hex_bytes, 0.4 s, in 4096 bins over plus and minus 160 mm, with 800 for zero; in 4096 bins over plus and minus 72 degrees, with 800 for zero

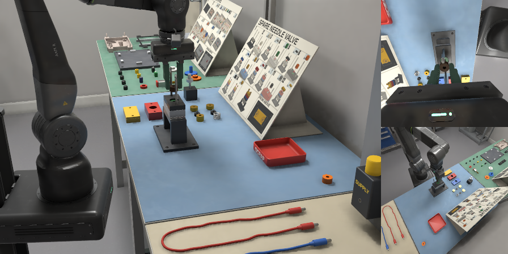R -53 433 1250, 0 100 0, -97 0 -24, 23. Base. Camera 598, -1 41 91, 100 1 0

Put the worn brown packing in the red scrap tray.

7FF7D07A6800800800D22800800800
